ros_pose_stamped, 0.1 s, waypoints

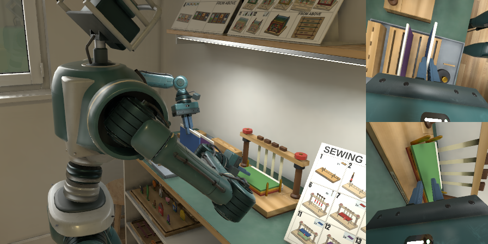R 514 -3 65, 83 8 -55, 55 6 84, 22. L 439 322 138, 4 -42 -90, -100 -9 0, 5. Base. Camera -128 -950 615, 37 88 -30, 92 -38 2
right_pose: {position: {x: 0.5135, y: -0.0032, z: 0.0645}, orientation: {x: 0.589, y: 0.654, z: 0.351, w: 0.320}}
right_gripper: {position: 0.0220}
left_pose: {position: {x: 0.4392, y: 0.3217, z: 0.1376}, orientation: {x: 0.720, y: -0.659, z: 0.162, w: 0.146}}
left_gripper: {position: 0.0052}
base: {forward: 0.0000, left: 0.0000, turn_left: 0.000}

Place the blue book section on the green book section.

right_pose: {position: {x: 0.5125, y: -0.0034, z: 0.0665}, orientation: {x: 0.589, y: 0.654, z: 0.352, w: 0.319}}
left_pose: {position: {x: 0.4392, y: 0.3215, z: 0.1372}, orientation: {x: 0.715, y: -0.664, z: 0.161, w: 0.148}}
left_gripper: {position: 0.0000}
base: {forward: 0.0000, left: 0.0001, turn_left: 0.000}
